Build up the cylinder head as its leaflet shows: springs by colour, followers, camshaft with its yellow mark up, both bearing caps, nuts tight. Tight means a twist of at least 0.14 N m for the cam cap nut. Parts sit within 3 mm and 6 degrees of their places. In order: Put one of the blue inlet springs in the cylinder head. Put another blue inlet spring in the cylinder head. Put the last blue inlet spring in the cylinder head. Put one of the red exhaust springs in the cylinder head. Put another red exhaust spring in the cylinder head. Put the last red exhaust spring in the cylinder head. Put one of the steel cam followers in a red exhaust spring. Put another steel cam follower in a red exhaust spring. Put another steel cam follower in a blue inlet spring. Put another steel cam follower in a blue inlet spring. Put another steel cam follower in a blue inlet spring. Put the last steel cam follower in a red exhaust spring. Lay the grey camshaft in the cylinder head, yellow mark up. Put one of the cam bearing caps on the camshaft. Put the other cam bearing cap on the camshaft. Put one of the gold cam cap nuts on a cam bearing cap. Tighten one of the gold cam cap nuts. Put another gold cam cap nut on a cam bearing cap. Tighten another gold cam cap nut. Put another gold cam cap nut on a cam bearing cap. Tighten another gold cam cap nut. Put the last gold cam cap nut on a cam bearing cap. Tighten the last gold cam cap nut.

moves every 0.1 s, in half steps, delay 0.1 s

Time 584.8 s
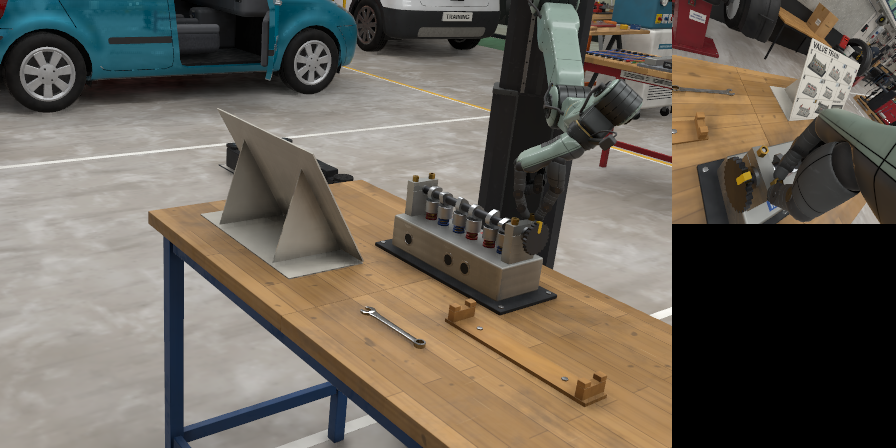C521 R607627625500600499404500528000t522542649i524568650m508554575r486551567e642590704

Rt506518494i501484494
Rt502506498i500495498
Rt500499500i500501500
hold
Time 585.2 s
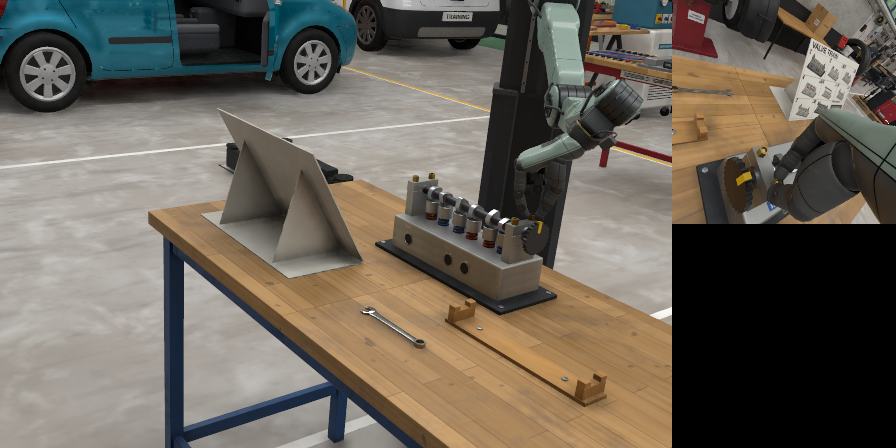C521 R607627625500600499404500528000t522542649i524569650m508554575r486551567e642590704

hold
Rt501500500i500500499
Rt501497500i500503500
Rt500495500i499505500m500499504r500499503
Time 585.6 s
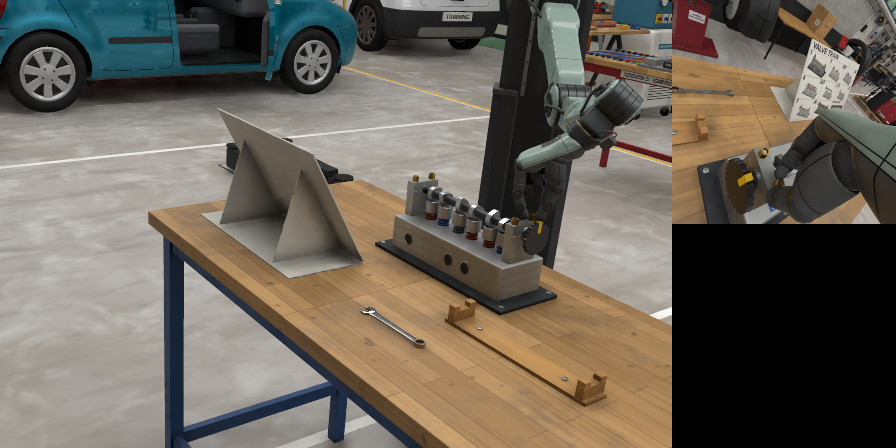C521 R607627624500600499404500527003t521540649i524570650m508554575r486551567e642589703

Rt499496500i498505500m500498508r500498507
Rt499498500m500498509r500497508
Rt498500500i498501500m500499508r500499507
R502498501500490500500m500500503r500500505
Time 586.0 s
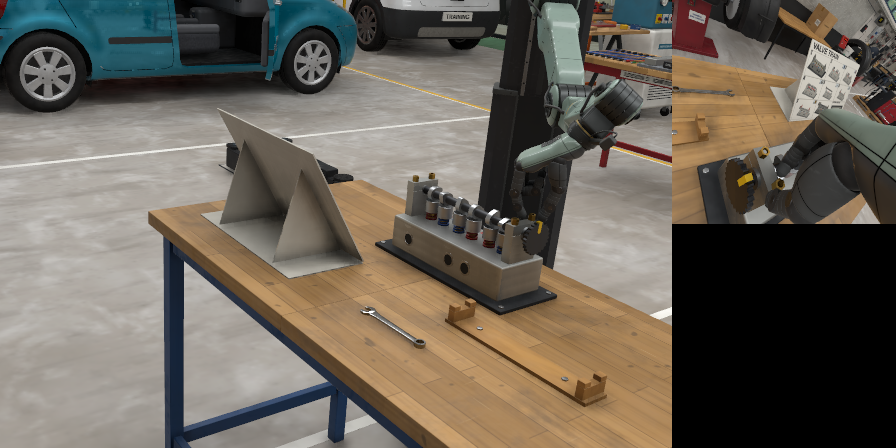C521 R607627624500600499404500527009t521536649i522576650m508552583r486549574e642589703

R500498500500480500500m500500503
R500500500500468500500m500500503r500500502
R500500500500456500500
R499498502500450500500
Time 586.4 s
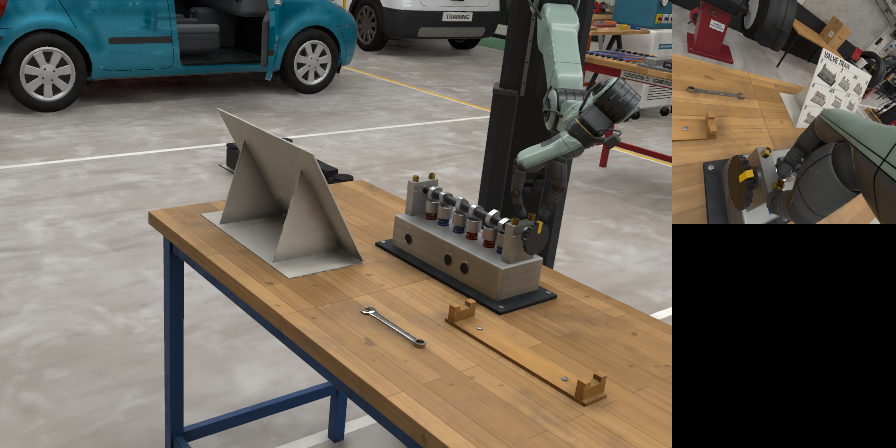C521 R607627624500600499401500513009t519536649i521576650m508552588r486549579e642594706

R499498502500446500500m500501501
R500498500500442500500
R500498500500442500500
R498500499500442500500
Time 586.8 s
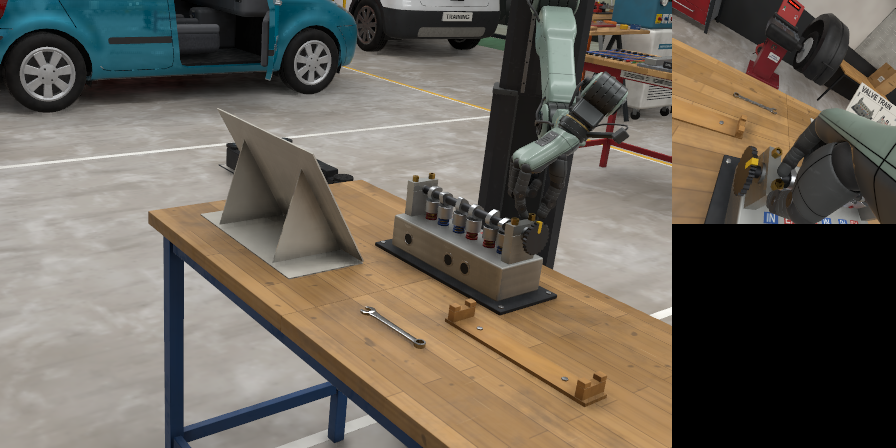C521 R607626624500600500404500472009t519536649i521576650m508552590r486549579e640603715

R498500499498442499500
R498500499498442499500
R500498500500442500500
R500498500501442498500
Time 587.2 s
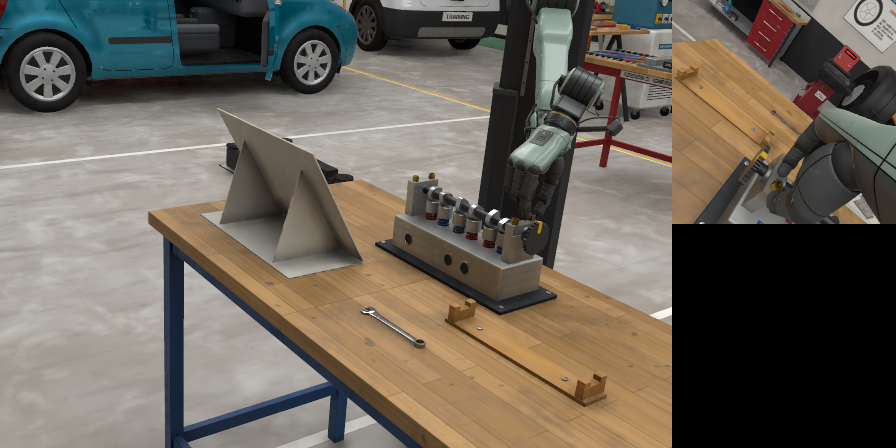C521 R606626624500600500426500433009t519536649i521576650m508553590r486549579e636610722

R500500500499444497500
R498500499499444497500
R498500499501442498500
R500502500501442498500
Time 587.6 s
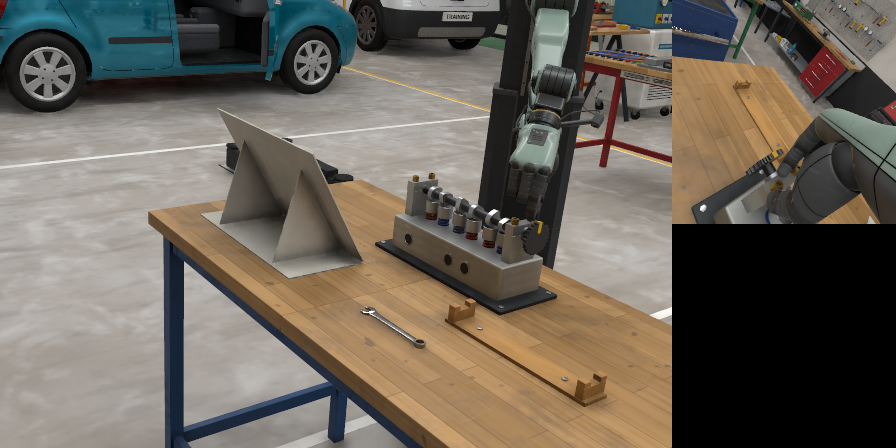C521 R606626623500600500462500408009t519536649i521576650m508553590r486549579e631612725

R500502500499442497500
R500500500499442497500
R498500499501442498500
R497502501501442498500
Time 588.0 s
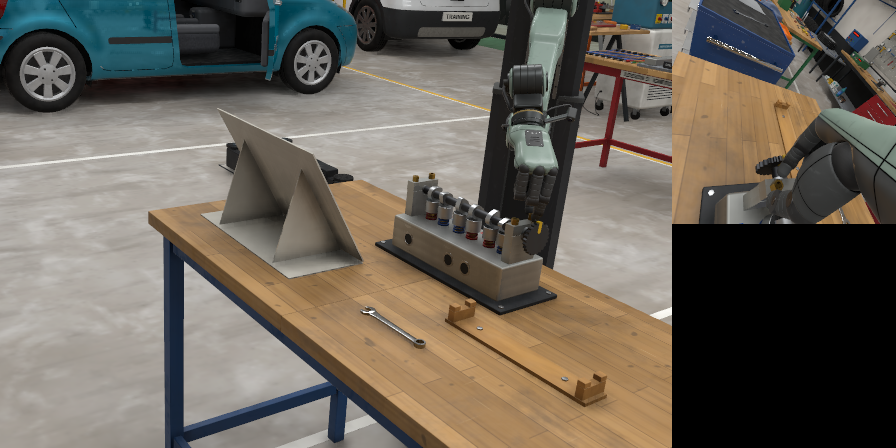C521 R606626623500600500506500400009t519536649i521576650m508553590r486549579e624610725

R500502500501442498500
R500502500501442498500
R500500500501442498500
R500500500501442498500
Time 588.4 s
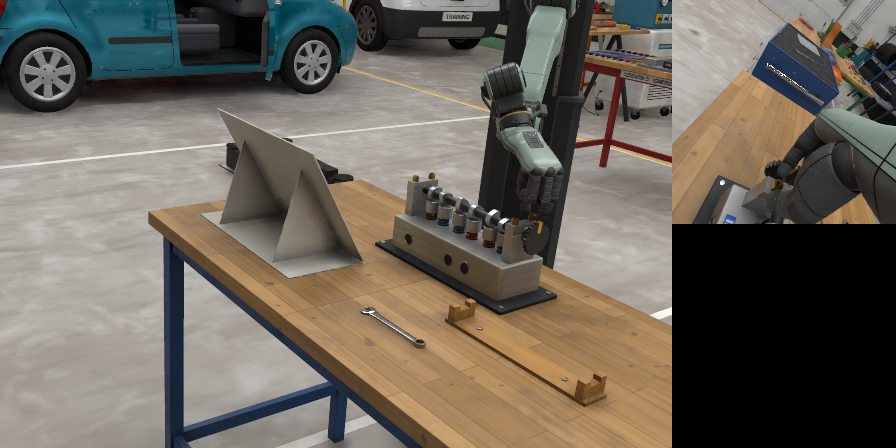C521 R607626623500600500548500412009t519536649i521576650m508553590r486549579e618603720

R500502500500444500500
R500502500500444500500
R500502500501442498500
R500500500501446498500
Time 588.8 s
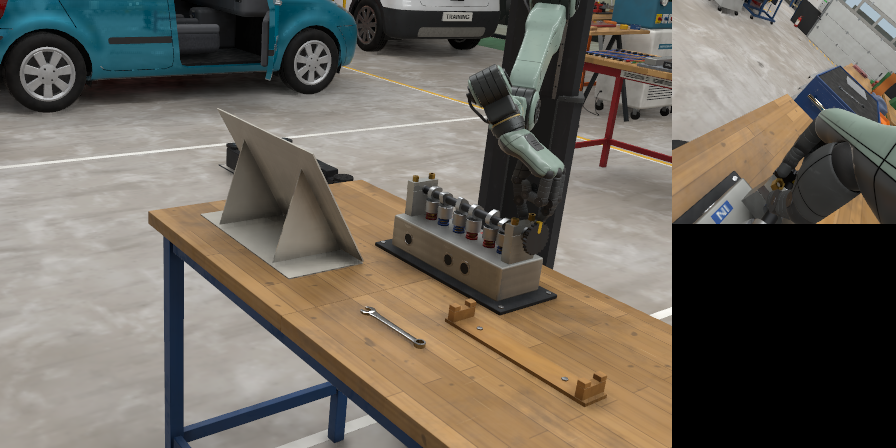C521 R607627623500600500581500442009t519536649i521576650m508553590r486549579e612593713

R500500500500454500500
R502500501500464500500
R501498503500474500500
R502498501
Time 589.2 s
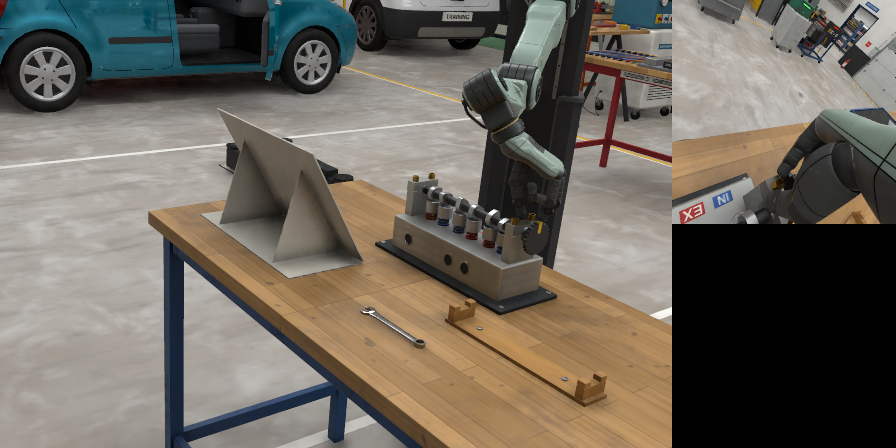C521 R607627623500600500597500474009t519536649i521576650m508553590r486549579e609579705

R500500500500496500500
R500500500
hold
Rt500502500i500499500
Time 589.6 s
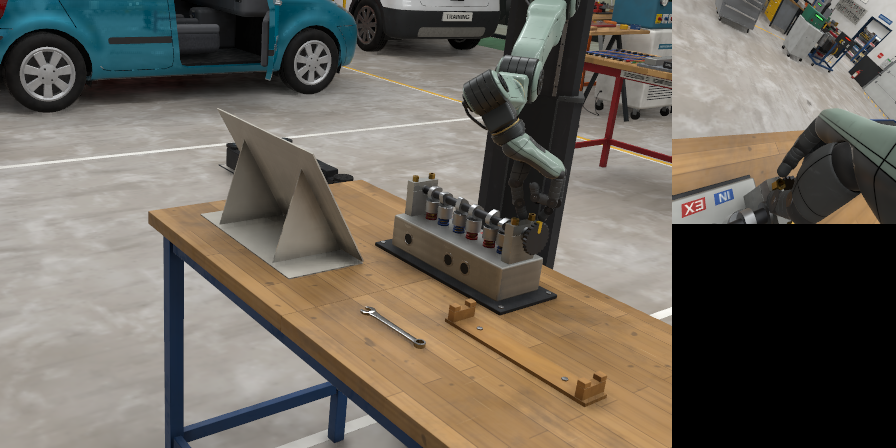C521 R607627623500600500598500480009t519536649i521576650m508553590r486549579e609575703

Rt500506500i500495500
R499500497
Rt500505500i501495500
Rt500500499i501495500
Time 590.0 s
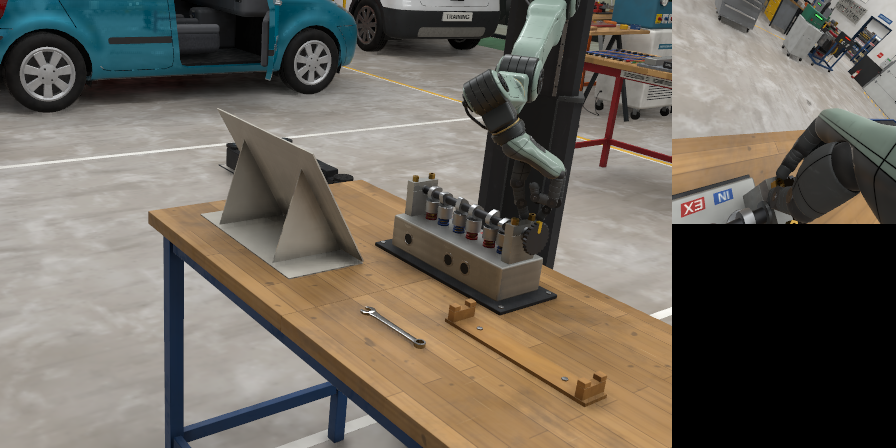C521 R607627622500600500598500480003t520540649i521572650m508553590r486549579e609575703

Ri501495500
Rt500507498i500494498m500500499r500500499
Rt501515496i501489495m500499496r500500496
Rt502521494i503485493
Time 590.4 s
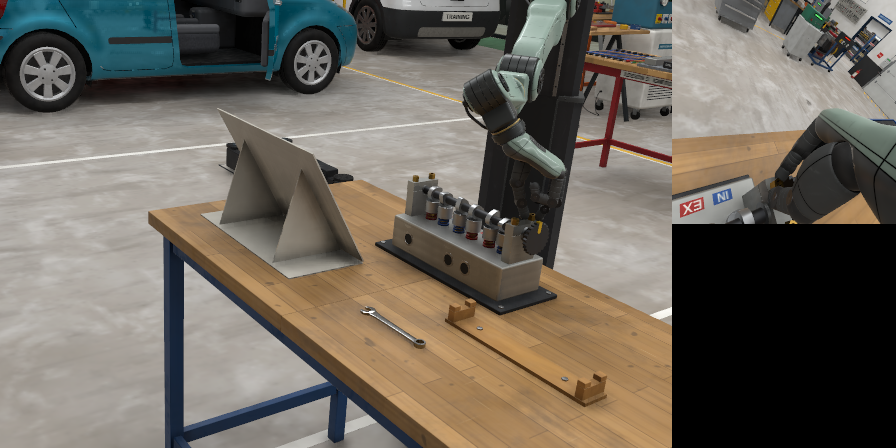C521 R607627622500600500598500480001t520541648i522569650m508553589r486549579e609575703

Rt502519494m500500496r500500496
R502500501499502502500i503484494m500500496r500500497
R502500501501510503500m500500496r500500497
R502498501502520501500m500500496r500501497
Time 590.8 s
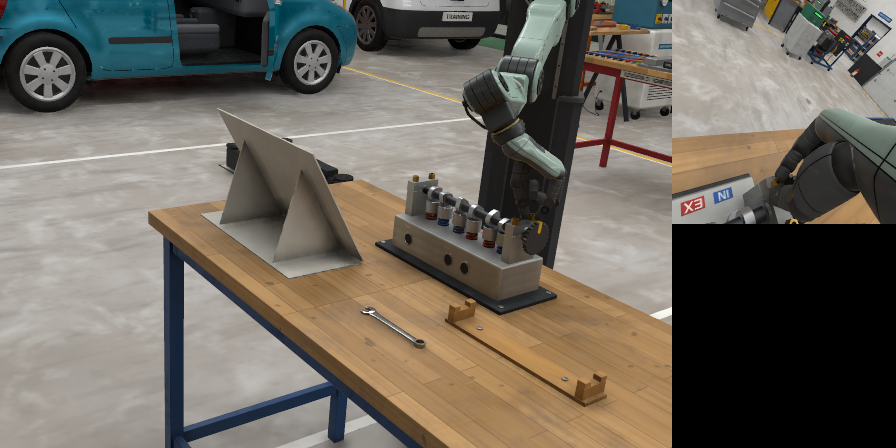C521 R607627622500600500598501478000t519543648i522569650m508552584r486549574e609576703

R502500501500530500500
R500500500498540499500m500500496r500501497
R500498500498548499500
R501500498500552500500t504517494m500500497r500501497
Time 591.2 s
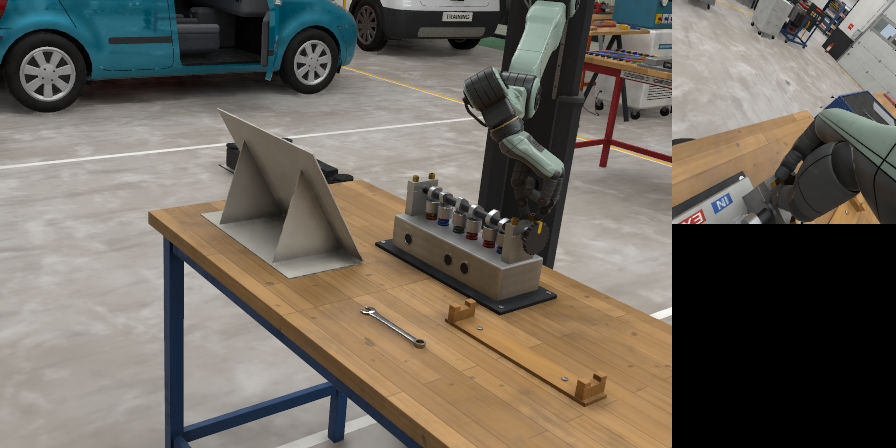C521 R607627623500600501589500454000t518543648i522569650m508552579r486550570e611586708

R501500498500554500500t505517494m500501498
R501500498500554500500
R500500500500554500500
R500500500500554500500
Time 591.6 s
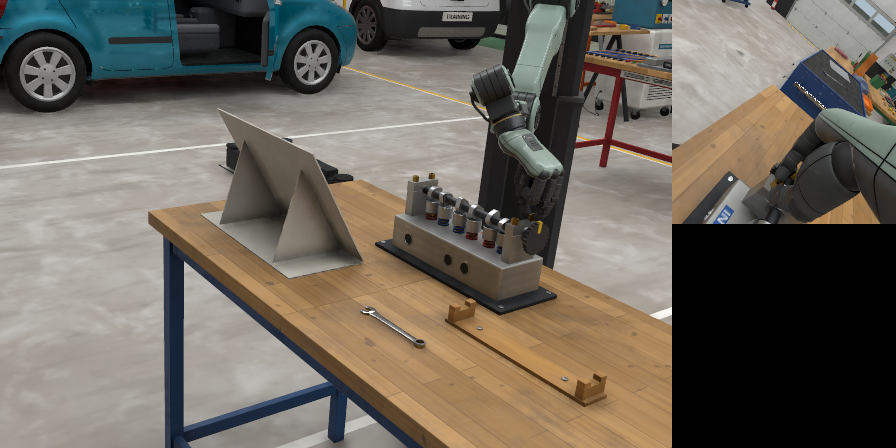C521 R606627623500600501563501422000t519543648i522569649m508553577r486551568e614598716

R501500498500554500500
R503500499499554502500
R503500499499554502500
R503500499500554500500
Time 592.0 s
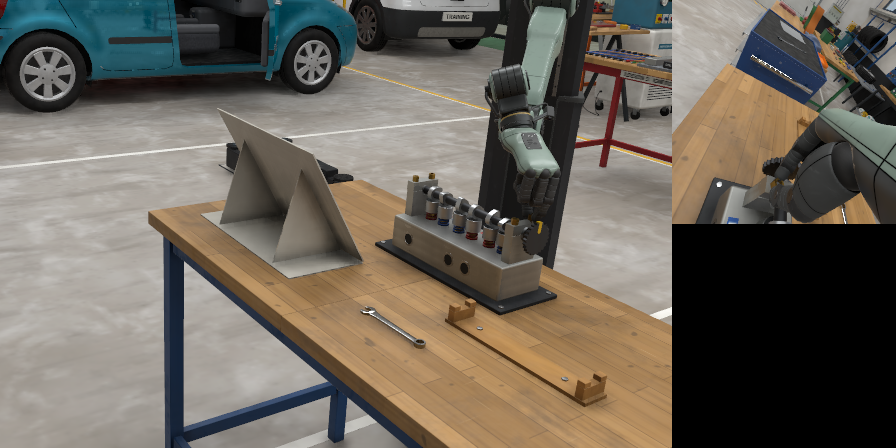C521 R606627623501600501526500403000t519542648i522568649m508553577r486551568e620607722

R503500499500554500500
R503500499499554502500
R503498499501554503500
R501498496501554503500t506518494i502486495m500501499r500501499
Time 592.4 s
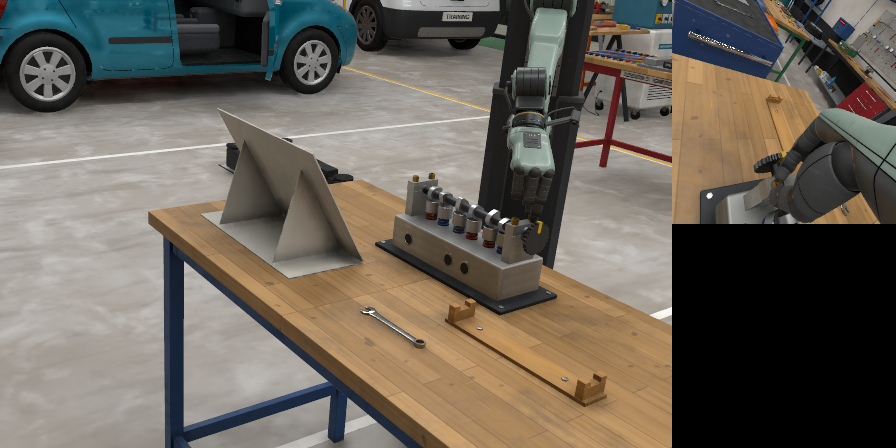C521 R606627623501600500485500401000t518542648i522568649m508553577r486551568e626611726

R501498496501554503500
R503498497499556502500
R503498497499556502500
R503498497502554501500
